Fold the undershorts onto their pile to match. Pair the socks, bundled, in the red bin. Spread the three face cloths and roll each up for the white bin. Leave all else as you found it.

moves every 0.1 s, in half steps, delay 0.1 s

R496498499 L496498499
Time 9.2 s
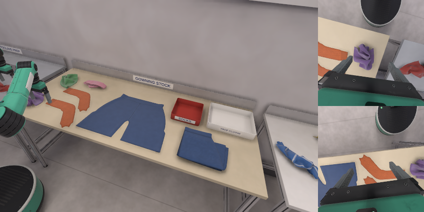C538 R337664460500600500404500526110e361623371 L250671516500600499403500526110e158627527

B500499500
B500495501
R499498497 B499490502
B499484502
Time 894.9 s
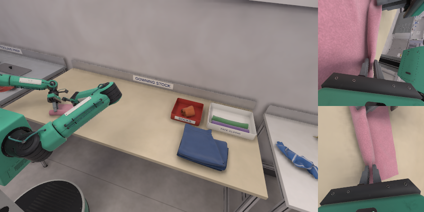C538 R368719498473589538494459591010e450624432 L327717492531559425504420440027e231654496

L502482490500500500516
L500486494
L499488497502500501503
L500492506508500501500
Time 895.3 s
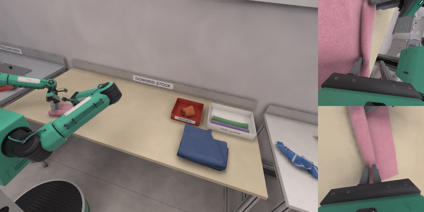C538 R368718498473589538494459591010e450624432 L327714491531559425504420440055e230653495

L498494516515500501503
L499496521517500500500
R500500500498500499500 L499496521519500501500e504474500
R503500499479500499500e496520511 L499494515525500503500e501468498
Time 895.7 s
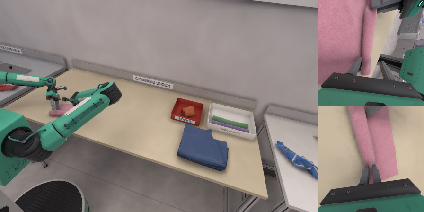C538 R368719498473589537494460591010e450624432 L327713495530566431505427432058e229650495

R501500496456500497500e488530526 L498488510529500502500e496468494
R501498498444500496500 L499484508529500502500e491468495
R497498501444500496500 L498486506529500502500e494466493
R497494503444500496500 L500484504529500502500
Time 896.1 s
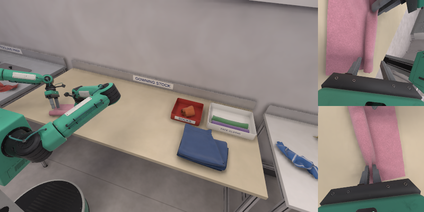C538 R368718498475596509494490599010e448628436 L327711497529579446506442419058e227643494

R497494501446498497500 L500488504529500502500
R499494502452498497500 L500490506535500502500
R499498502459500495500 L500496506544500503500
R500498500463500495500 L500496506548498503500
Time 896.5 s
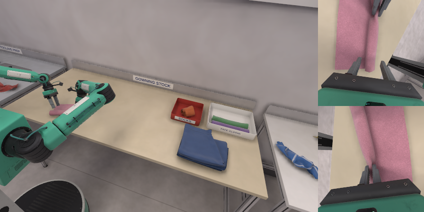C538 R368717499477593473493527596010e438635445 L327709499527590467506464407058e226635492

R500496500465500498500 L499498508548498503500
R500496500465500498500 L499496508547500505500e512448490
R500498500465500498500 L502498505545500504503e518452492
R500500500461500496500 L503498499535500502500
